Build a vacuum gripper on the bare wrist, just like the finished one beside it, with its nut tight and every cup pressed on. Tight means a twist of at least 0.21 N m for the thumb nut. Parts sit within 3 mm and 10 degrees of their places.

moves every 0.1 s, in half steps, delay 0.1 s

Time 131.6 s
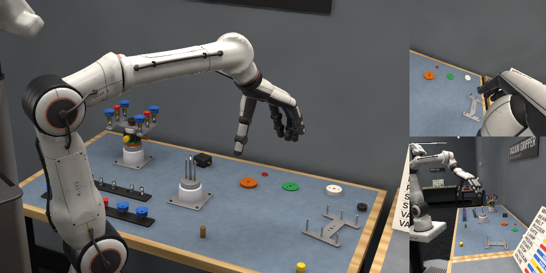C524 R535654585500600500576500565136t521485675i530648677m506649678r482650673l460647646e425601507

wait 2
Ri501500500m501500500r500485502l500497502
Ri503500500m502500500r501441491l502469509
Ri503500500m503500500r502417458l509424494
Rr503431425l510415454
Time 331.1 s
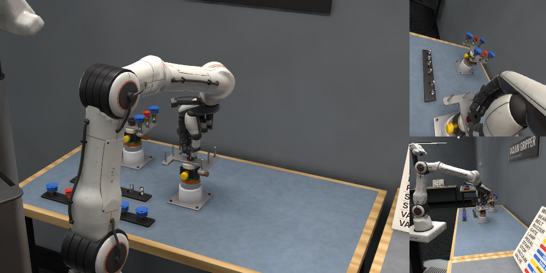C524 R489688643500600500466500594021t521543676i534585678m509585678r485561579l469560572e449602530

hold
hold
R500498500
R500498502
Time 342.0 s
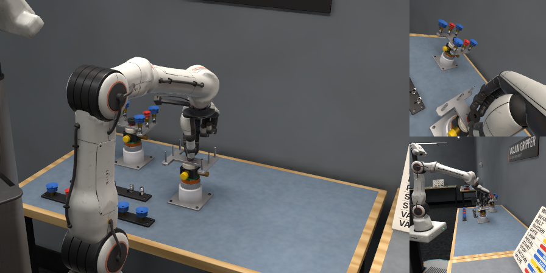C524 R489689643498600499511501599020t521545677i534587678m509586677r486559583l470558575e442600521

R500500500499544496500r500502498
R500500500500544498500
R500500500500544498500r499502498
R500500500500544498500
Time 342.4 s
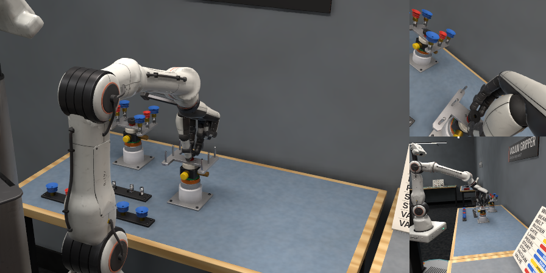C524 R489689643499600500544501590020t520545677i534587678m509586677r486560580l469559572e440600518

R500500500500546498500
R502500500500550498500
R502500502498554498500
R500500502498562498500
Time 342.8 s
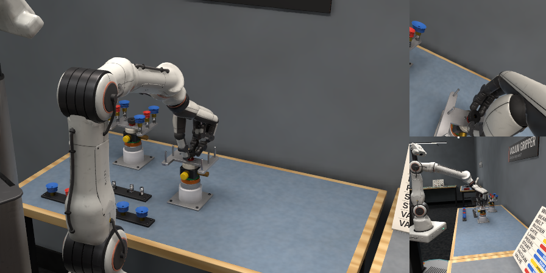C524 R488689643499600501573501568020t520545677i534587678m509586677r485561579l469559572e440600521

R500500502498568498500
R502500502498570498500
R502500502498570498500
R502502500498570498500
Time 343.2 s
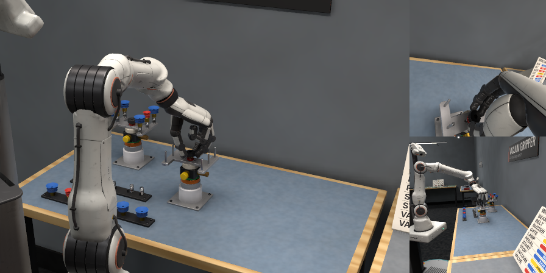C524 R488689643499600501595501530020t519545677i534587677m509586677r485561579l469559572e441601528

R502502500498572498500t504516495
R502502502496572499500
R502502502496570501500
R504502499498570500500
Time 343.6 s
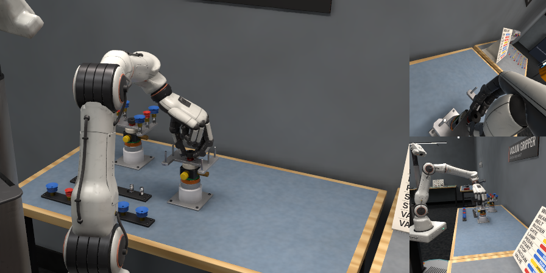C524 R488689643500600501596500470020t519545676i534587677m509586677r485561579l469559572e442606548

R504502499498570500500
R504502501496572503500
R504502499498566502500
R504502499498552500500
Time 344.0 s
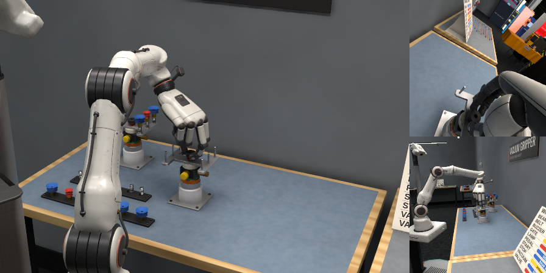C524 R488689643500600501568500426020t519545676i534587677m509587677r485561579l469559572e446615563

R504500499498534500500
R504500499498516502500
Rt505515496m500494498
hold
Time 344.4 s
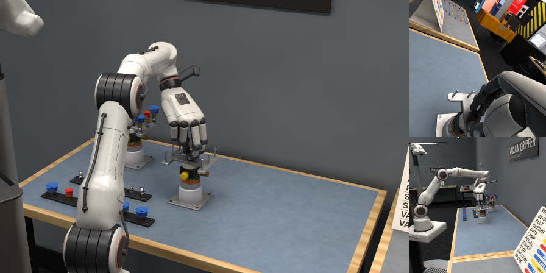C524 R488689643500600500550500414020t519546676i534587678m509587677r485561579l469559572e448618568

hold
Rt503509498i499496499m500496499
Rt500502500i500499500m500499500
Rt500499500i500501500m500501500
Rt500499500i500502500m500502500
Rt500499500i500502500m500502500
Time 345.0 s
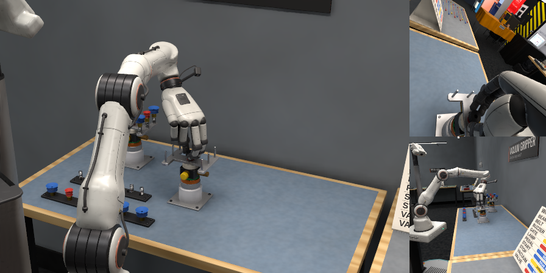C524 R488689643500600500550500414023t519543677i534588678m509588678r485561579l469559572e448618568

Rt501498500i500503500m500503500
Rt501496500i500503500m500504500
hold
Ri500502500r500498503l501498503
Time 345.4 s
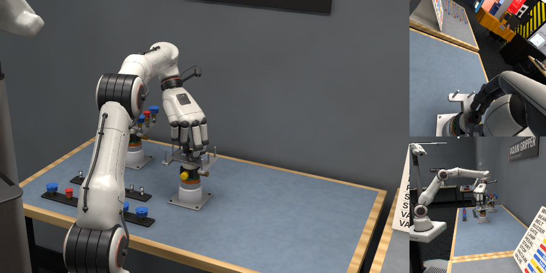C524 R489689643500600500550500414030t520540677i534592678m509592678r485561579l469559572e448618568

Rt501499500m500501500r500499505l500499505
R499496496500496500500r501496507l501496506
R499488496500486500500i500501500r500498508l501498507
R500482498502466500500t501500500r500500505l500500505
